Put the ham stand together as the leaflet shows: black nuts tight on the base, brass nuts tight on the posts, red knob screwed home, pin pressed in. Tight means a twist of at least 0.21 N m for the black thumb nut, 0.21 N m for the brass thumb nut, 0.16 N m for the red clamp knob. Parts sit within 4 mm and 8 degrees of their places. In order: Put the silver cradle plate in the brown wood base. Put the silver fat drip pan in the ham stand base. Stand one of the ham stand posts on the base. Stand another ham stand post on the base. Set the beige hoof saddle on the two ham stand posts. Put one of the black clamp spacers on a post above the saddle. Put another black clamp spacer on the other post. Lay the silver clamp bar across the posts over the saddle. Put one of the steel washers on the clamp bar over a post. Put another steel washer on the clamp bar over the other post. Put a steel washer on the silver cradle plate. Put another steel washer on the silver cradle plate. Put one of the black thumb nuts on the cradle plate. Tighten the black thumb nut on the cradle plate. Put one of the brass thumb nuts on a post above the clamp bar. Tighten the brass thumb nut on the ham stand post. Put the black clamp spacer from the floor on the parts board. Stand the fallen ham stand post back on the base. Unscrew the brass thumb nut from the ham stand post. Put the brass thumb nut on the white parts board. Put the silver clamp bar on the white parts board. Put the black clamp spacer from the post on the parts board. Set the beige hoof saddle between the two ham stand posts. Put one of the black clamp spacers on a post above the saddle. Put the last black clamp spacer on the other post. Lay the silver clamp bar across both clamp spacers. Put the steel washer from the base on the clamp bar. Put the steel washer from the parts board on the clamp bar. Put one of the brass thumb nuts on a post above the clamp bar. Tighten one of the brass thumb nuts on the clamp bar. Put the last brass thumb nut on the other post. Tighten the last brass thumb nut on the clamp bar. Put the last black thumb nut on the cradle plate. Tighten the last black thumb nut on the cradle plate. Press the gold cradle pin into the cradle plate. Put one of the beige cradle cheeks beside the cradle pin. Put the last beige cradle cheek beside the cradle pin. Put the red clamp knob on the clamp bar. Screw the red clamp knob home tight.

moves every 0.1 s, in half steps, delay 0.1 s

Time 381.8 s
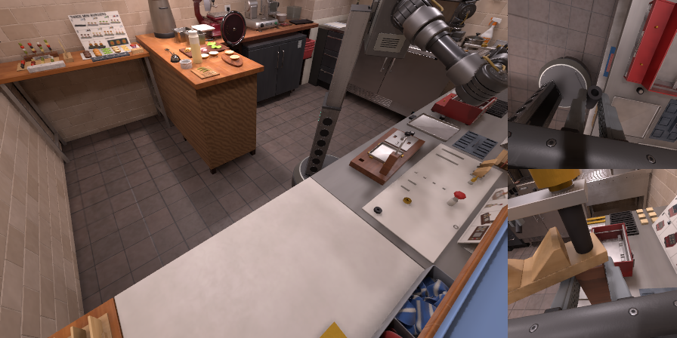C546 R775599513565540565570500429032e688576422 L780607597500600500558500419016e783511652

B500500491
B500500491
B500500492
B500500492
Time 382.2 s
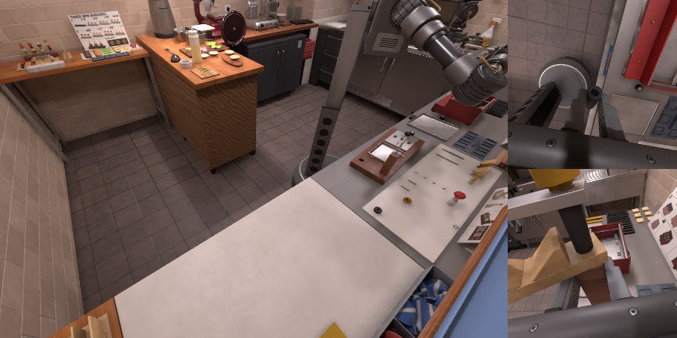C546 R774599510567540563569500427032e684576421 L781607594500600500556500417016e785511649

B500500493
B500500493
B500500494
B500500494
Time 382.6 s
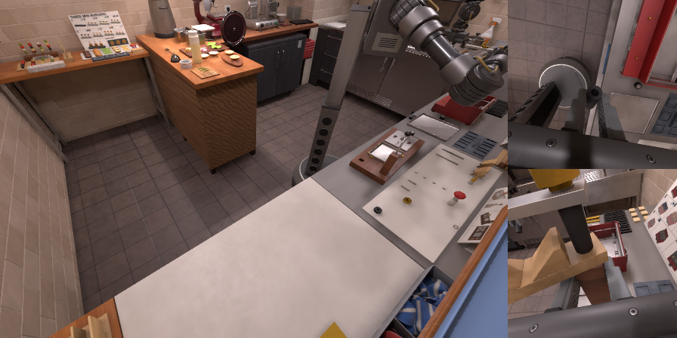C546 R773599507568540562567500426032e681576420 L781607592500600500555500416016e787511647

B500500494
B500500495
B500500495
B500500496
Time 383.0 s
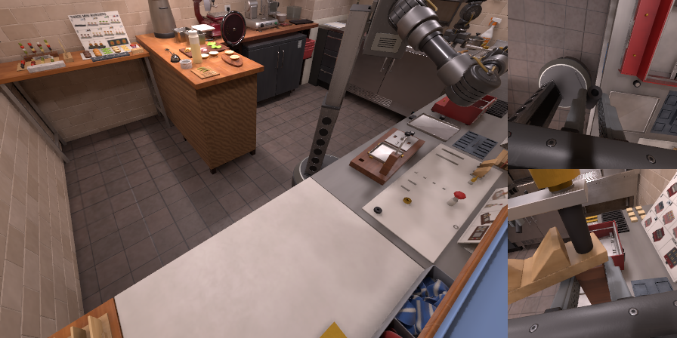C546 R771599506569540560566500425032e678576420 L782607590500600500553500415016e788511644

B500500496
hold
B500500498
hold
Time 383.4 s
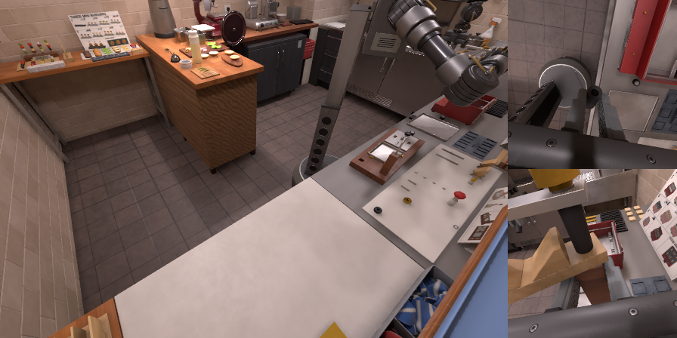C546 R771599504570540560565500424032e677576420 L782607588500600500552500415016e789511643

hold
B500500497
B500500484
B500500466
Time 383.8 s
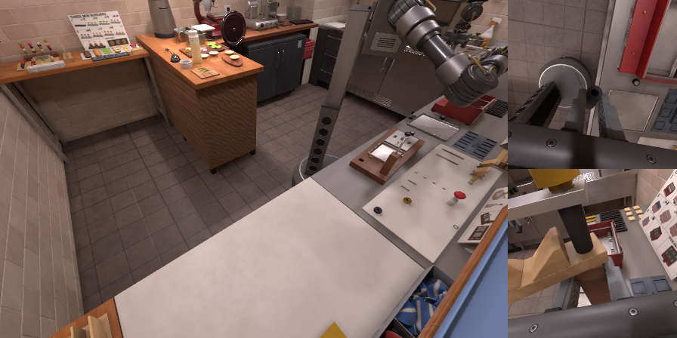C546 R771599504570540559565500424032e676576420 L782607588500600500552500415016e789511643

R495498496 L498500495 B500500450
B500500442
R494498493 B500500446
B500500458
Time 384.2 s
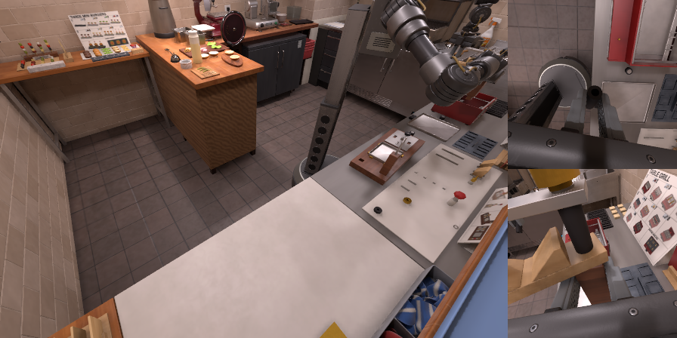C546 R761599491577540550555500416032e657576419 L783607572500600500541500409016e797511625

B500500478
R504496510 L503500510
L504500510 B500500500
B500500498
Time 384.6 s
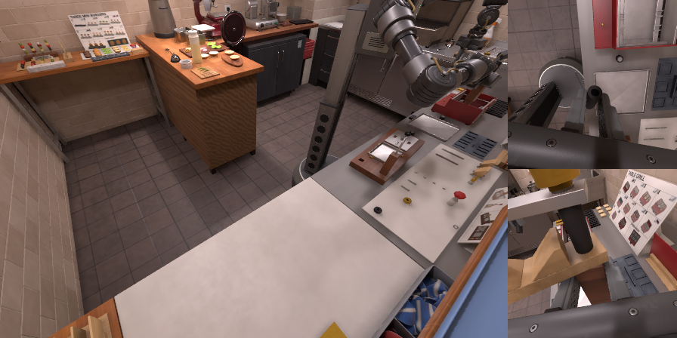C546 R754599482581539544548500412032e644576420 L782607562500600500533500406016e801511614

B500500495
B500500492
B500500490
B500500489
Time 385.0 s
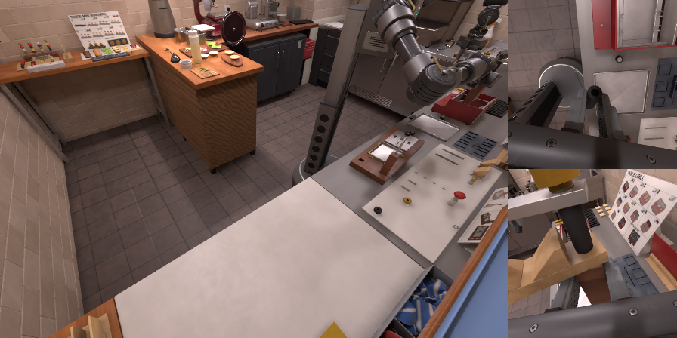C546 R754599482581540543547500412032e643576420 L783607561500600500532500405016e802511613

B500500488
B500500487
B500500486
B500500485
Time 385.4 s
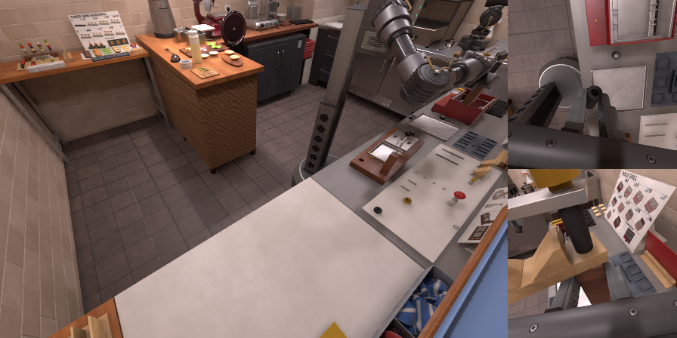C546 R750599479583540540544500410032e638576420 L783607557500600500529500404016e803511608

B500500483
B500500482
B500500482
L499500502 B500500483
